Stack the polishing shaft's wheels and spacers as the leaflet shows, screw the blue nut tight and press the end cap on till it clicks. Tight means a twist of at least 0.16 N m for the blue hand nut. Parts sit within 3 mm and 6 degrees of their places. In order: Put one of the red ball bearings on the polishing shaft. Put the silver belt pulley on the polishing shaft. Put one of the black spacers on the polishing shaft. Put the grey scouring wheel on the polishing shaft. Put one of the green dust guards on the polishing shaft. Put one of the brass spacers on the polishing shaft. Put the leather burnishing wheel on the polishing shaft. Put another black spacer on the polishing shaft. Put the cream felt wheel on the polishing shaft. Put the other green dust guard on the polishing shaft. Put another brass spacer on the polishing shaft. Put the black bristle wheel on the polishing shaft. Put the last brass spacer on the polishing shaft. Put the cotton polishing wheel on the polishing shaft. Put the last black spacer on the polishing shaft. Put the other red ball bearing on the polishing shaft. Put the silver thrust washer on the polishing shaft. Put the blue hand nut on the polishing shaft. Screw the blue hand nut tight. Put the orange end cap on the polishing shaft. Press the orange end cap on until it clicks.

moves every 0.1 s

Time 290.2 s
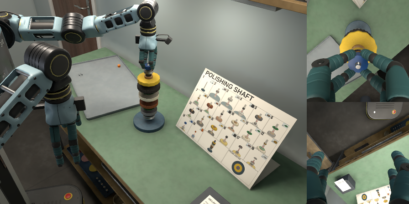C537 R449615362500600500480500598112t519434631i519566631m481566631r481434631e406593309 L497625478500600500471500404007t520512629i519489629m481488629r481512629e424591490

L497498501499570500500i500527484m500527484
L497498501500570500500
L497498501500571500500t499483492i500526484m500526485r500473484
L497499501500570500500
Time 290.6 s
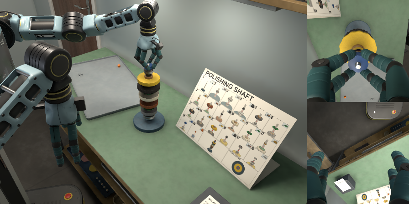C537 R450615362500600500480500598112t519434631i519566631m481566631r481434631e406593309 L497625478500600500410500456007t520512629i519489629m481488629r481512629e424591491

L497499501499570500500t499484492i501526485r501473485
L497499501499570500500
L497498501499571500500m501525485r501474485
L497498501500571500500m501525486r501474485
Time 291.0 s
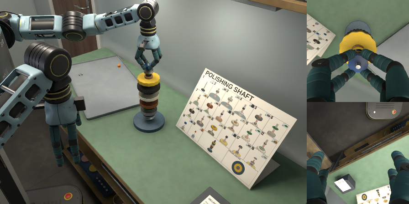C537 R450615362500600500480500598112t519434631i519566631m481566631r481434631e406593309 L497625478500600500407500537007t520512629i519489629m481488629r481512629e424590492

L497499501500570500500
L497499502500570500500
L497499502500570500500
L497498502500570500500
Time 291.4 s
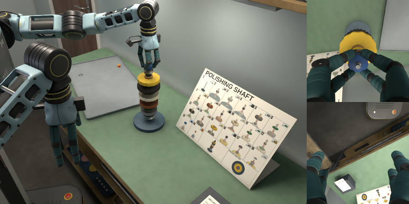C537 R449615362500600500480500598112t519434631i519566631m481566631r481434631e406593309 L497625478500600500464500593007t520512629i519489629m481488629r481512629e424589492

L497498502500570500500
L497499502500570500500
L497499502500571500500
L497499502500571500500
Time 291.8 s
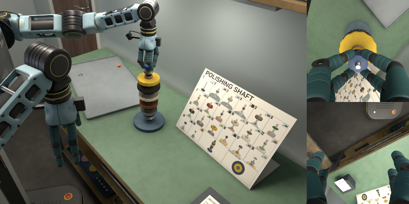C537 R449615362500600500480500598112t519434631i519566631m481566631r481434631e406593309 L497625478499600500544500590007t520512629i519489629m481488629r481512629e424589492

L497499502500571500500
L497499502500570500500t498485493i501526485m501525486r501474486
L497499502500566499500i501526485m501525486r501474486
L498498502500547499500i501526485m501525486r501474486
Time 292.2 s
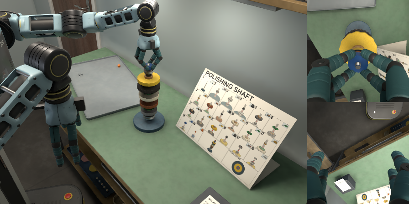C537 R450615362500600500480500598112t519434631i519566631m481566631r481434631e406593309 L497625478499600500596500529007t519512629i519489629m481488629r481512629e424589493

L498499502500525500500i501526485m501525486r501474486
Li501525485m501525486r501474486
Li501525485m501525486r501475486
Lt499485493i501525485m501525486r501475486
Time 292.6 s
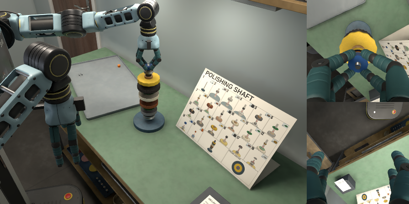C537 R449615362500600500480500598112t519434631i519566631m481566631r481434631e406593309 L497625478499600500600501507007t519512629i519489629m481488629r481512630e424588492

Lt499489495i501519489m501519490r501481490
L497498502t500496498i500507497m500507497r500493497
L497498502500496499500t500501500i500499500m500499500r500501500
L497498502500477499500t500503500i500497500m500497500r500503500e501496502
Re501501501 L497498502500455500500t500505500i500496500m500495500r500505500
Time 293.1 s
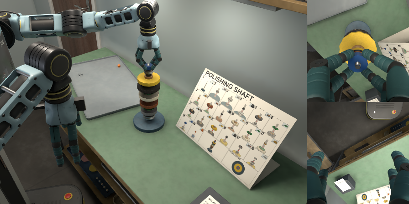C537 R450615362500600500480500598112t519434631i519566631m481566631r481434631e406593309 L497625478500600500598500519013t519515629i519486630m481484630r481514630e424588493

L497498501500437500500t499511501i500488501m500489501r500512501
L498498501500430500500t499511501i500486501m500489500r500514500
L498500501500429500500t499507501i500491501m500491500r500512500
L498500501500430500500m500497501r500504501
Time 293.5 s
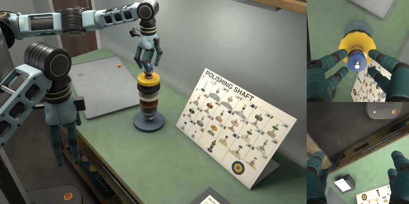C537 R449615362500600500480500598112t519434631i519566631m481566631r481434631e406593309 L497625478500600500554500584035t519526630i519474631m481473630r481528630e424587493

L497500500500430500500
L497500501500430500500r500498500
L497500501500430500500m500501500r500498500
L497499501500430500500
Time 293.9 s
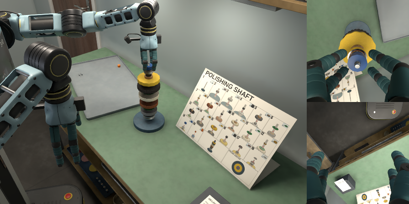C537 R449615362500600500480500598112t519434631i519566631m481566631r481434631e406593309 L497625478500600500475500597036t518526631i519474631m481474631r481526631e424588493

L497499501500430500500
L497499501500430500500
L498499501500430499500
L498500501500430499500
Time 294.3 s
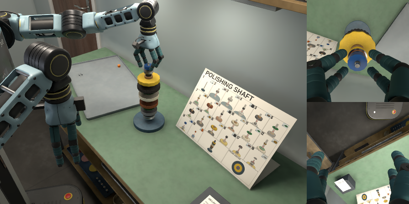C537 R449615362500600500480500598112t519434631i519566631m481566631r481434631e406593309 L497625478500600500412500548036t518526631i519474631m481474631r481526631e424589492

L498500501500430500500
L497500501499430500500
L497499501500430500500
L497499501500430500500
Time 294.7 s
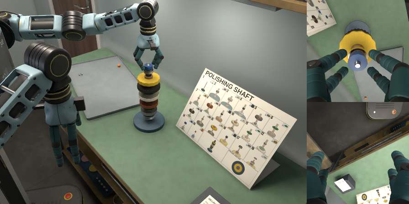C537 R449615362500600500480500598112t519434631i519566631m481566631r481434631e406593309 L497625478500600500405500468036t518526631i519474631m481474631r481526631e424590492

L498499501500430500500
L498500500500429500500
L498500500500430500500
L498500501501430500500
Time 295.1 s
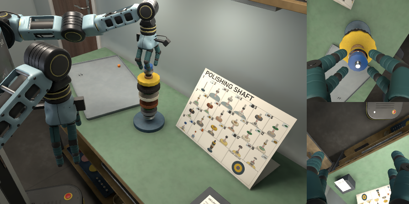C537 R449615362500600500480500598112t519434631i519566631m481566631r481434631e406593309 L497625478500600500460499408036t518526631i519474631m481474631r481526631e424590490

L497499501501430499500
L497499501501430499500
L497499501500430499500
L498500501500430500500
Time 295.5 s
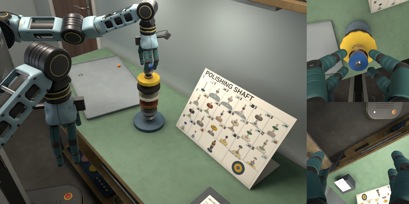C537 R449615362500600500480500598112t519434631i519566631m481566631r481434631e406593309 L497624478501600500540500408036t518526631i519474631m481474631r481526631e424592490

L498500501500430500500
L498499500500434500500
L498499500500453500500
L497499501500475500500
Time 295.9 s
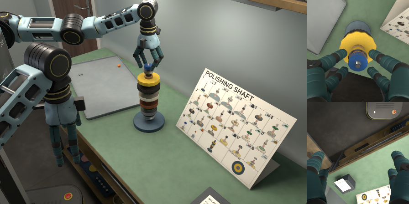C537 R449615362500600500480500598112t519434631i519566631m481566631r481434631e406593309 L497624478500600500589500455036t518526631i519474631m481474631r481526631e424592488

L497500501
hold
hold
L498500501500500500500t500495500i500505500m500506500r500494500
Lt500489500i500511500m500512500r500488500
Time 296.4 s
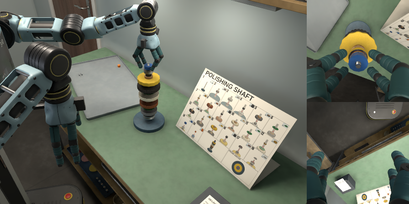C537 R449615362500600500480500598112t519434631i519566631m481566631r481434631e406593309 L497625478500600500591500458034t518525631i519475631m481475631r481525631e424592488

L498501501t500489500i500511500
L497502501t500497499i500506499m500506498r500494498
Lt500488495i500520492m500521491r500480491
L497500501500504500500t500478488i500533480m500535478r500466479
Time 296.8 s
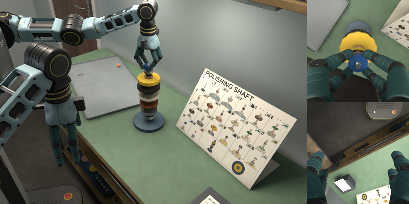C537 R449615362500600500480500598112t519434631i519566631m481566631r481434631e406593309 L497625478500600500591500459014t518516630i519486630m481485630r481514630e424593488

L498499501500523500500t500472484i500537473m500540471r500461472
L498498501500545500500t499474485i500536473m500538471r500462472
L498498501500562499500t498479488i500534475m500535474r500464474
L498498501500569499500t498483491i500533478m500533477r500466477
